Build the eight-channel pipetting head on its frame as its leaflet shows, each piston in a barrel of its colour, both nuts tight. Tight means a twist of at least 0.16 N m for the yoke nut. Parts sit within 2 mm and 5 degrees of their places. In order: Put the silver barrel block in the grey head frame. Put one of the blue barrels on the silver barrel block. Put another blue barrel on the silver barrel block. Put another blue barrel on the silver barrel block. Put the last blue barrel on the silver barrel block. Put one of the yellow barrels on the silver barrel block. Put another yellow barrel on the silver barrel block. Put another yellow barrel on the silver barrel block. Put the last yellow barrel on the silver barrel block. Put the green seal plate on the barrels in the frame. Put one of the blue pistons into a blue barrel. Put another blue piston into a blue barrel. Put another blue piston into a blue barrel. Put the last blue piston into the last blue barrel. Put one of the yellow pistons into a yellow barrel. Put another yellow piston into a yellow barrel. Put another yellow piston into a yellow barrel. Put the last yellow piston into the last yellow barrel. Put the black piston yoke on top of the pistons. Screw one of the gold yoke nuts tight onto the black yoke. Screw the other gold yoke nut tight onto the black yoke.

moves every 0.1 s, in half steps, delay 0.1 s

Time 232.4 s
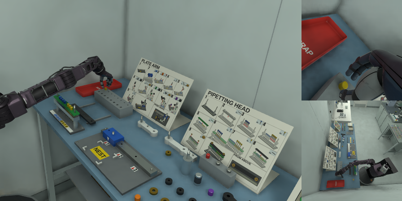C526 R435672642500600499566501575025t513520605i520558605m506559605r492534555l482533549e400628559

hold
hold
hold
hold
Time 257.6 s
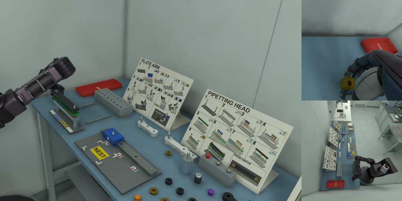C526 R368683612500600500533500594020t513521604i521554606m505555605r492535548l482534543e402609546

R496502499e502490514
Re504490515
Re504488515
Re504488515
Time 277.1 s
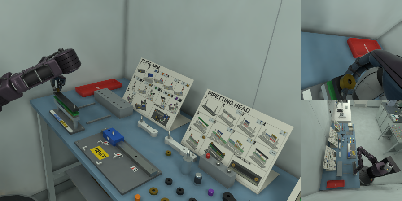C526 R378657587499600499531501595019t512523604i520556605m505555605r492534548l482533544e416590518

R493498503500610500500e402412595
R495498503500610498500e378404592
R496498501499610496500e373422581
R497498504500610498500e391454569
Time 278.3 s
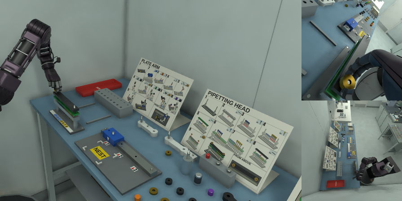C526 R378657587499600500566501425020t512523604i520556605m505554605r491535547l482535543e375571555

hold
R499498504500496500500t502507499i499496499m500498499e492496501
R499500504500486500500t499500500i500499500m500500501
R500500502500448498500t500498500i500502500m500502500
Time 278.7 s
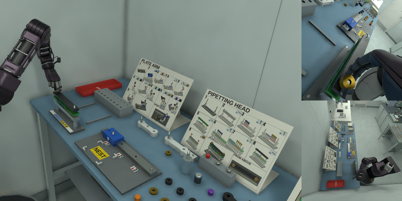C526 R377657587499600500567501426020t513523604i520556605m505555605r491535547l482535543e375571555

R500500502500408498500t500496500i500504500m500504500
R498498502500386500500t500493500i500507500m500508499r500500501l500500501
R498498500500382500500t500493500m500508499r500499505l501498502e539482453
R498498500500380500500t500496500m500505500r500499504l500498504e579502444
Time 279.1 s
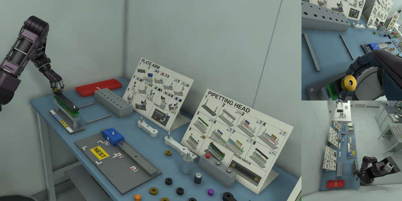C526 R378657588500600500598500479031t512518604i520562605m505561605r491535547l482535543e375567550

R498500500500382500500l500499503
R498500500500382500500r500500502l500500502e605530428
R496500499500380500500l500501503e627560415
R498500502502382500500r500500502e641598403
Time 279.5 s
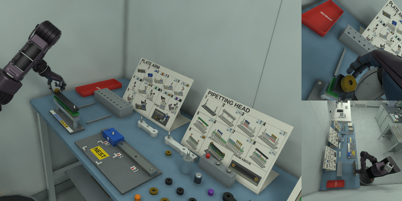C526 R377657588500600499581501559037t512515604i520564606m505564605r491534552l482533547e392569538

R502500500502382500500l500500501e624610394
R504500501502386500500r500500502l501500501e589592399
R502500500500392500500
R498500502500400500500r500500502
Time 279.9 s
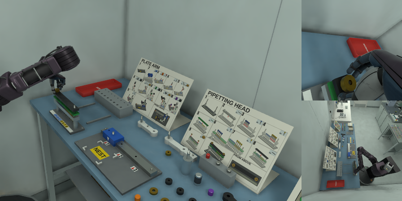C526 R378657587501600499504501600036t512515604i520564606m505564605r491534554l482534549e416589516

R498498502500410502500l500499501e517528468
R499498504500416502500e522550485
R502500502500416502500
R502500502502412500500
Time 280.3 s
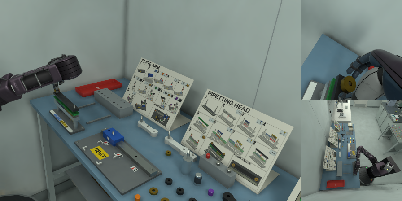C526 R378657588501600499452501588036t512515604i520564606m505564605r491534555l482533550e419594512

R498500502502404500500
R496500499500392500500
R496500499500384500500e494538574
R498500502500380502500e482520586
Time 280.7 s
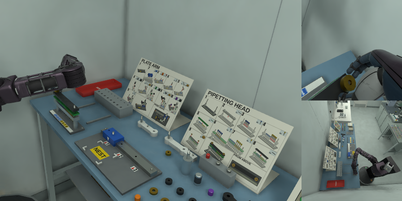C526 R378657588501600500407501538036t512515604i520564606m505564605r491534555l482533550e422606518

R496500501500398500500e475498579
R496500501500440500500
hold
hold
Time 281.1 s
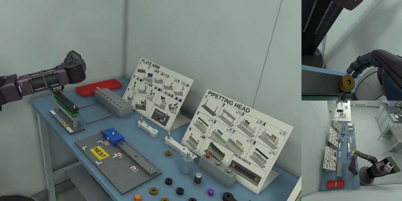C526 R378657588499600500402500481036t512515604i520564606m505564605r491534555l482533550e418607532

hold
R498500498t500503500i500496500m500497500
Rt500506500i500494500m500494500
Rt501505500i500497500m500498500
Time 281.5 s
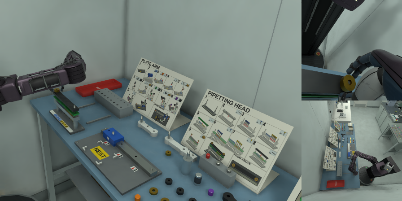C526 R378657588500600500402500481034t512516604i520562606m505563605r491534555l482533550e418608532

Rt500503500i500495500m500496500
Rt500503500i500494500m500495500
R498498500500506500500t500503500m500495500
R498498500500540498500t500503500i500499499m500495500e508488469
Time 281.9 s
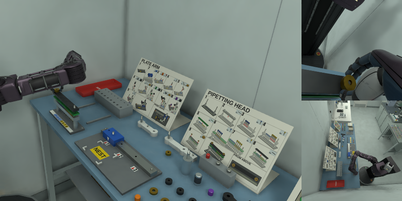C526 R378657588500600500402500482023t513521604i520556606m505557605r491534555l482533550e418608532

R498500500500580498500t501500500i499497499m500499500
R498500498500604500500t501505499i499494499m500498499r500500499l501500499e517476420
R498498498502608500500t501510497i499492498m500496498r500500497l501500498
R498498500502606500500t501513496i499492498m500494497
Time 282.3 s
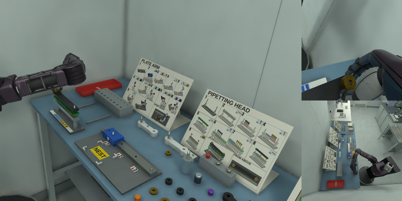C526 R378657587501600499406501535022t513522604i520555606m505557605r491534555l482533550e421605522

R498498502502604500500t501511497m500493497l501500498e489442450
R500496502502594502500t501511497i498492498m500492497r500500498l501500498
R498496502502580502500r500500498
R498498502500574500500r500500498l500500498e482460497
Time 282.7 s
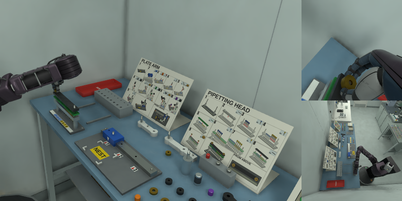C526 R378657587500600500449501586020t513523604i520555605m506556605r492534552l483533547e419594512

R498500500498580500500i499492498m499493498r500500498l500500498e501502506
R500498500500590500500e507520519
R502498500502598500500r500500498l500501498
R500498502502604498500
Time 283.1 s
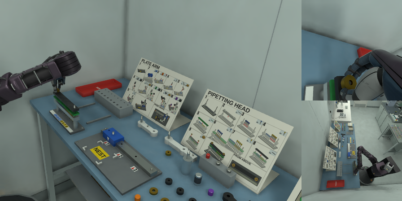C526 R378657587500600499504501600020t513523604i521554606m505556605r492534550l482533545e418591514

R498498502500608498500e451454588
R498498502500610500500e418420595
R498498500500610500500t500512497r500501499l500501499e384398593
R498498498500610500500e371406583
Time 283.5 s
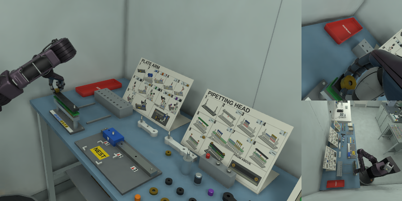C526 R378657588499600500571501570020t513522604i521553605m505555605r492534549l482534544e409583530

R498498498500610498500e381436572
R498498498500610500500
R498498498498608500500r500501499e428492554
R498498498498610500500e429494548
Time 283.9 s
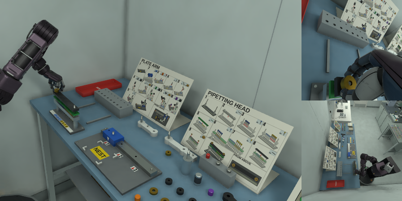C526 R378657588499600500600501501020t512522604i521554605m505556605r492535548l482535543e387570545

R496498497498610500500e435498543
R496498497500610500500
R496498497500586500500e484514526
R496498499500544500500
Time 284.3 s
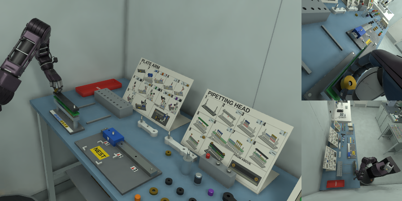C526 R378657588500600500573500432019t512522604i521553605m505556605r492535547l482535543e376570554

hold
Rt502508498i499496499m500495498r499501500
Rt502510498i499495499m500494498
Rt502508498i499496499m500495498r500501500
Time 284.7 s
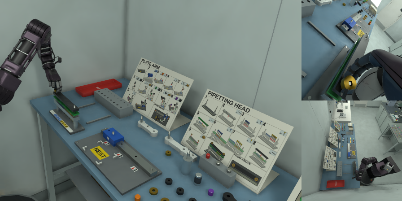C526 R378657588500600500565500424020t512522604i521554606m505556605r491536547l482535543e375571556

R496498499500494500500t500503499i500498499m500498499r501500500
R496500499500484500500t499499500i500501500m500501500r501499500
R496500499500448500500t499497500i500503500m500503500r500499500
R498498500500410500500t499495500i500504500m500505500
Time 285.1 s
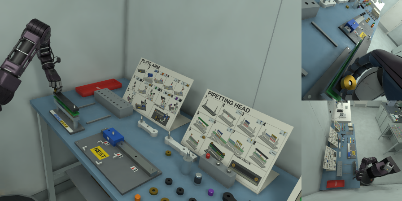C526 R378657588500600500571500430022t513521604i521555606m505557605r492536547l482535543e375571555

R496498497500386500500t500492500i500510499m500507500r500498502l500500502
R498498498500380500500t500494500i499508499m500505500r500499505l500499503e537480451
R498500498500382500500t501497501i499505500l500498505e577502444
R498500500502382500500r500500503l500499503
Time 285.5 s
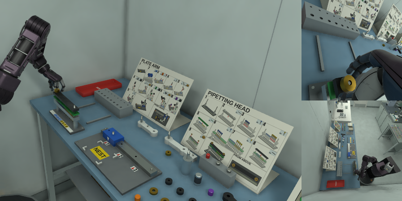C526 R378657588500600499600500500037t512514604i521564605m505564605r492534550l482534545e378566548

R498500500502380500500r500500502l500500503e601526425
R496498499500380500500t500501500i500499500r500500502e625560415
R498500502500384500500e643598403
R502500500502384500500r500500503l501499502e626612395
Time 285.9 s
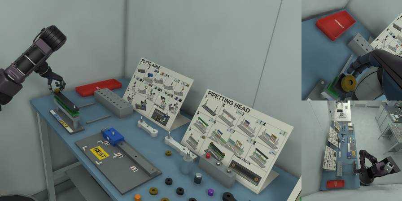C526 R377657587500600499567501574037t513515605i520564606m505564605r492534553l482533549e398572534

R504500501502388500500e587592401
R500500500500392500500
R498500502500400500500
R500500502500410502500
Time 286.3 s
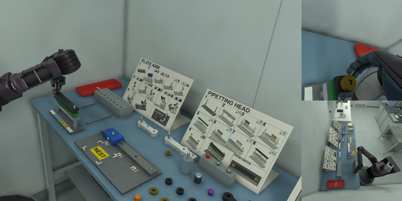C526 R378657587501600499495501600036t513515605i520564605m505564605r492534556l482532550e417590515

R501500504500418502500e523550483
R502500502500416502500
R500500500500410502500
R498498502502404500500
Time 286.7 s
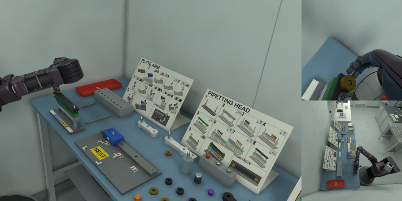C526 R378657587501600499440501580036t513515605i520564605m505564605r492534556l482532550e420598512

R496500501502392500500
R496500501500384500500e494536574
R498500502500380500500e481518588
R498500502500398500500e475496579
